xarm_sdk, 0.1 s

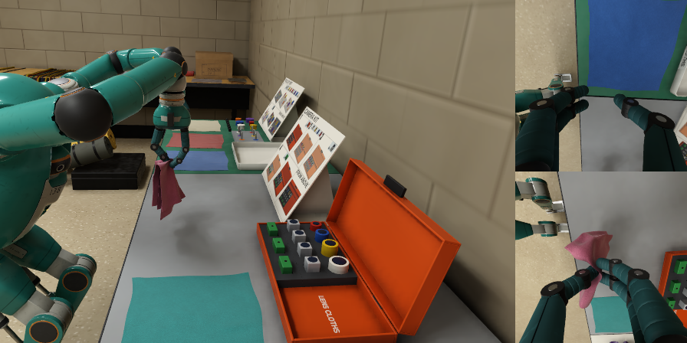R 476 -164 188, -1 0 -100, 100 -1 -1, 0, tips 0 -11 144, 12 1 146, -12 1 145. L 443 339 175, 0 -1 -100, 100 2 0, 36, tips 0 27 145, 12 -26 146, -12 -26 146. Base. Camera 553 -1151 518, 14 93 -34, 99 -13 5
right.set_servo_cartesian([475.6, -163.9, 188.1, -179.4, 0.0, 89.2])
right.set_gripper_position(0)
right.move_thumb(0.0, -11.4, 144.4)
right.move_index(11.5, 1.2, 146.0)
right.move_middle(-11.5, 0.8, 145.2)
left.set_servo_cartesian([442.6, 338.8, 175.2, 179.8, 0.3, 90.9])
left.set_gripper_position(240)
left.move_thumb(0.0, 27.1, 145.4)
left.move_index(11.5, -25.7, 146.5)
left.move_middle(-11.5, -25.7, 146.2)
base.move(0.0, 0.0, 0.0)

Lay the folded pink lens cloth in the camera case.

right.set_servo_cartesian([476.2, -163.8, 187.6, -179.4, 0.0, 89.2])
right.move_thumb(0.0, 7.6, 134.8)
right.move_index(11.5, -13.7, 138.0)
right.move_middle(-11.5, -12.1, 138.2)
left.set_servo_cartesian([443.1, 338.7, 175.0, 179.8, 0.3, 90.9])
left.set_gripper_position(241)
left.move_thumb(0.0, 27.2, 145.3)
left.move_index(11.5, -25.7, 146.4)
left.move_middle(-11.5, -25.8, 146.1)
base.move(6.4, -16.8, 0.1)
